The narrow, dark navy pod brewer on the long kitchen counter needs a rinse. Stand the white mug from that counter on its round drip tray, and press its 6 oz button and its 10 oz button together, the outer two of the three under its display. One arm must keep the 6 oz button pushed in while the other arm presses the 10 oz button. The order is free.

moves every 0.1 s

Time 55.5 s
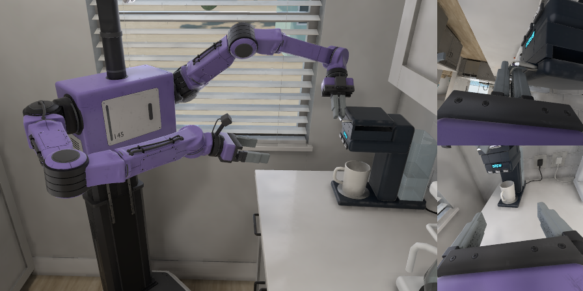C527 R536622483594525525525500403094e420602417 L601607513495571429600500494010e523551538

hold
hold
hold
L502500501500499500500
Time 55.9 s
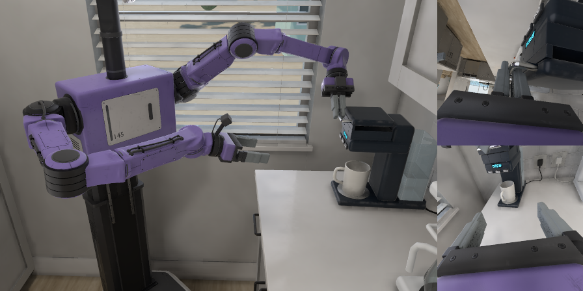C527 R535622483594525525525500403094e420602417 L601607513495571429600500494010e523551538

L500500500500500500514
L500499500500500500513
hold
hold
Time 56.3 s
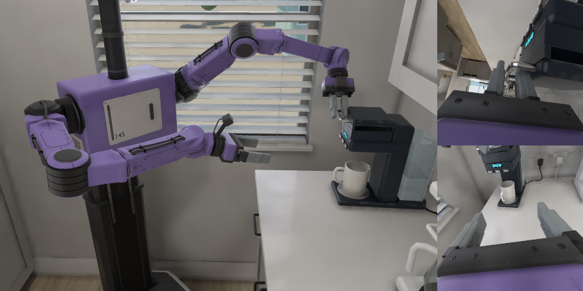C527 R536622483593526525526500403094e420602417 L601607514495571429600500494023e522551538

L498498500
L500495504
L501491510500499500500
L500483518500499500504
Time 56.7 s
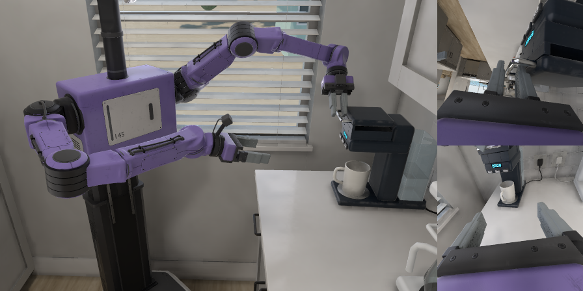C527 R536622483593526525525500403094e420602417 L601605515496571429600500494023e522550538

L495477524500498500517
L483475525
L472477523500499499537
L459483518
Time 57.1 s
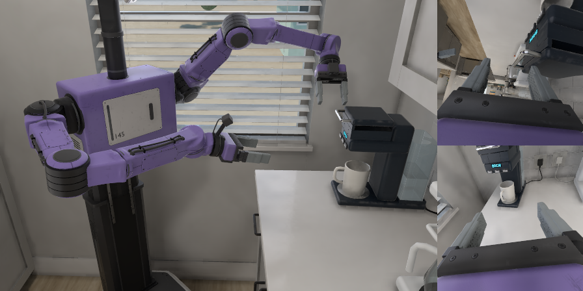C527 R536622483593526525525500403094e420602417 L595597523497571429600500496077e518544541

L453488513500500500525
L456492509
L466495505
L480498503
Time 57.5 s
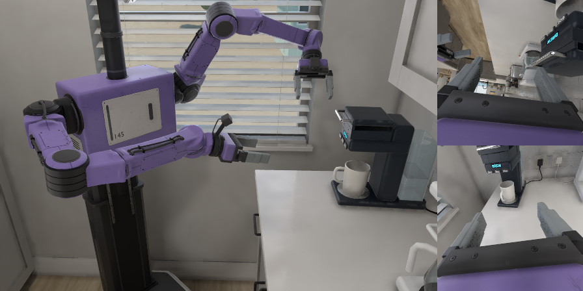C527 R536622483594525525525500403094e420602417 L581594526498570429600499497094e506536540

hold
hold
hold
hold
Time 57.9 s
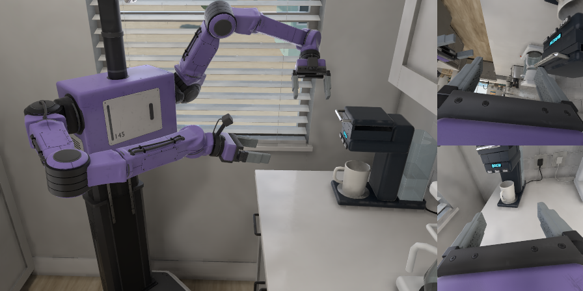C527 R536622483593526525525500403094e420602417 L580595527497571429600500496094e504535540

hold
hold
hold
hold
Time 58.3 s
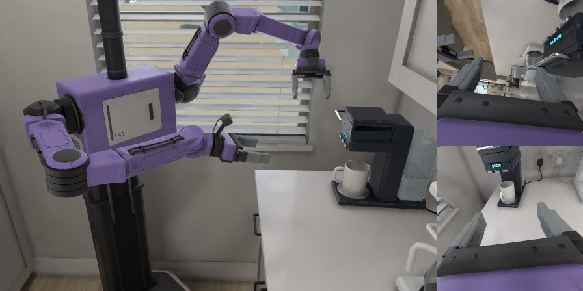C527 R536622483593526525525500403094e420602417 L580595527497571429600500496094e504535540

hold
hold
hold
hold
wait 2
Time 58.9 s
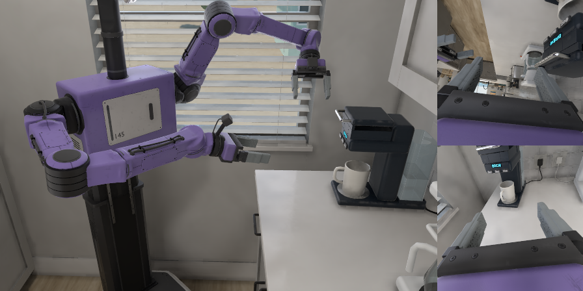C527 R536622483593526525525500403094e420602417 L580595527497571429600500496094e504535540

hold
hold
hold
hold
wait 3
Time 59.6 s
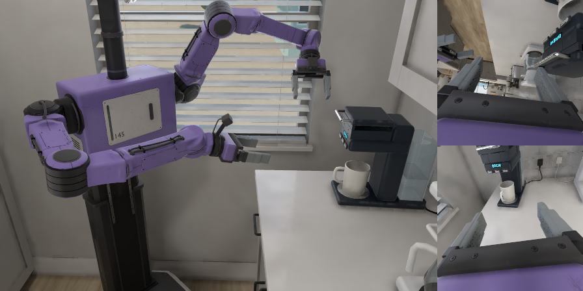C527 R536622483593526525525500403094e420602417 L580595527497571429600500496094e504535540

hold
hold
hold
hold
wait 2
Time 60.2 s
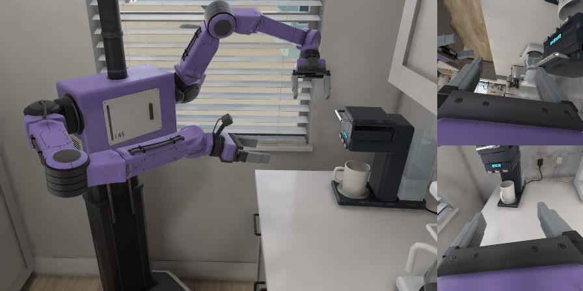C527 R536622483593526525525500403094e420602417 L580595527497571429600500496094e504535540

hold
hold
hold
hold
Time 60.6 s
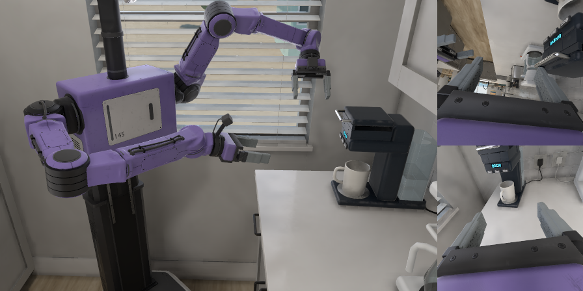C527 R536622483593526525525500403094e420602417 L580595527497571429600500496094e504535540

done
